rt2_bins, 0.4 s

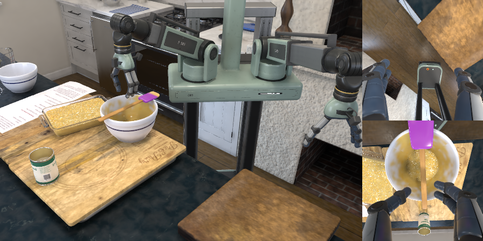R 351 -468 247, 5 -5 -100, 70 71 0, 46, tips 0 -32 145, 12 31 146, -12 31 146. L 683 170 231, 0 0 -100, 0 -100 0, 126, tips 0 75 145, 12 -74 147, -12 -74 147. Camera 1475 -315 805, -85 4 -52, 5 100 0

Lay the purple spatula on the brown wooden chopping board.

0 122 136 122 132 131 128 165 128 130 128 128 126 128 128 126 128 128 128 128 128 128 128 0 128 128 128 128 128 128 128 128 128
